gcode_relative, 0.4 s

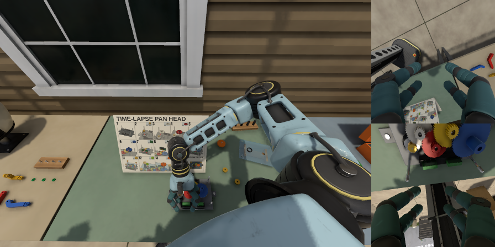R 213 -90 119, -51 18 -84, -52 -84 14, 40, tips 18 -28 131, 19 28 131, -19 27 131, -19 -27 131. L 236 473 371, 0 0 -100, 82 57 0, 40, tips 19 28 131, 19 -28 131, -19 -28 131, -19 27 131. Base. Head -30 48. Camera 120 -38 676, 58 -34 -74, -50 -87 0

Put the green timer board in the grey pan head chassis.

T1 G91 G1 X0.0 Y0.0 Z3.3 A0.0 B0.0 C0.0 S38.8
T2 G91 G1 X0.0 Y0.0 Z0.0 A0.0 B0.0 C0.0 S40.4
